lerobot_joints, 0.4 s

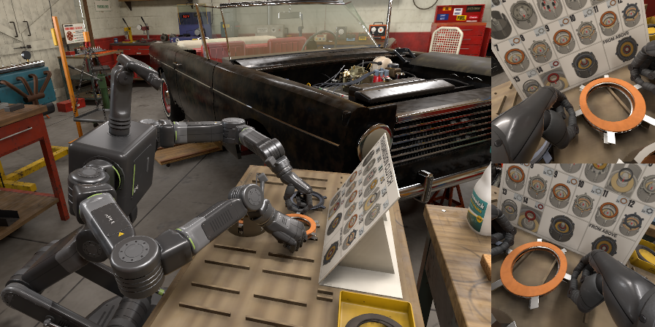R joints 90 50 -75 105 -124 65 -105, 607 -168 26, 5 34 -94, 99 -17 0, 0, tips 17 42 106, 19 52 107, 7 44 68, -10 41 61, -21 40 55. L joints 98 25 -85 87 64 -57 65, 632 -7 27, -5 -34 -94, -99 16 0, 0, tips 17 -42 106, 19 -50 107, 7 -43 69, -10 -41 61, -21 -41 55. Torso joints 149. Base. Camera 589 -1014 642, -11 91 -40, 99 11 -3
{"right_j1.pos": 90.0, "right_j2.pos": 49.6, "right_j3.pos": -75.1, "right_j4.pos": 104.8, "right_j5.pos": -123.6, "right_j6.pos": 65.4, "right_j7.pos": -105.4, "right_grip.pos": 0, "right_thumb_x.pos": 16.7, "right_thumb_y.pos": 41.6, "right_thumb_z.pos": 105.9, "right_index_x.pos": 19.2, "right_index_y.pos": 52.0, "right_index_z.pos": 107.1, "right_middle_x.pos": 6.5, "right_middle_y.pos": 43.6, "right_middle_z.pos": 68.1, "right_ring_x.pos": -9.7, "right_ring_y.pos": 41.1, "right_ring_z.pos": 60.6, "right_little_x.pos": -21.3, "right_little_y.pos": 40.3, "right_little_z.pos": 55.4, "left_j1.pos": 98.0, "left_j2.pos": 25.3, "left_j3.pos": -85.0, "left_j4.pos": 86.9, "left_j5.pos": 64.0, "left_j6.pos": -56.7, "left_j7.pos": 64.9, "left_grip.pos": 0, "left_thumb_x.pos": 16.9, "left_thumb_y.pos": -42.0, "left_thumb_z.pos": 106.1, "left_index_x.pos": 19.4, "left_index_y.pos": -50.2, "left_index_z.pos": 107.1, "left_middle_x.pos": 6.6, "left_middle_y.pos": -43.4, "left_middle_z.pos": 68.5, "left_ring_x.pos": -9.8, "left_ring_y.pos": -40.9, "left_ring_z.pos": 60.6, "left_little_x.pos": -21.0, "left_little_y.pos": -40.6, "left_little_z.pos": 54.7, "t1.pos": 149.1, "forward.pos": 0.0, "left.pos": 0.0, "turn_left.pos": 0.0}

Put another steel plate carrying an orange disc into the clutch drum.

{"right_j1.pos": 90.4, "right_j2.pos": 49.3, "right_j3.pos": -75.0, "right_j4.pos": 105.0, "right_j5.pos": -123.3, "right_j6.pos": 65.8, "right_j7.pos": -105.4, "right_grip.pos": 0, "right_thumb_x.pos": 17.5, "right_thumb_y.pos": 42.2, "right_thumb_z.pos": 105.4, "right_index_x.pos": 18.8, "right_index_y.pos": 51.9, "right_index_z.pos": 107.1, "right_middle_x.pos": 6.4, "right_middle_y.pos": 43.6, "right_middle_z.pos": 68.7, "right_ring_x.pos": -9.8, "right_ring_y.pos": 40.4, "right_ring_z.pos": 61.3, "right_little_x.pos": -21.4, "right_little_y.pos": 40.2, "right_little_z.pos": 56.0, "left_j1.pos": 98.4, "left_j2.pos": 24.9, "left_j3.pos": -84.8, "left_j4.pos": 87.0, "left_j5.pos": 64.2, "left_j6.pos": -57.2, "left_j7.pos": 64.9, "left_grip.pos": 0, "left_thumb_x.pos": 17.4, "left_thumb_y.pos": -43.3, "left_thumb_z.pos": 105.4, "left_index_x.pos": 19.7, "left_index_y.pos": -48.8, "left_index_z.pos": 106.5, "left_middle_x.pos": 6.6, "left_middle_y.pos": -43.4, "left_middle_z.pos": 68.4, "left_ring_x.pos": -9.8, "left_ring_y.pos": -40.9, "left_ring_z.pos": 60.5, "left_little_x.pos": -20.9, "left_little_y.pos": -40.7, "left_little_z.pos": 54.6, "t1.pos": 149.1, "forward.pos": 0.0, "left.pos": 0.0, "turn_left.pos": 0.0}
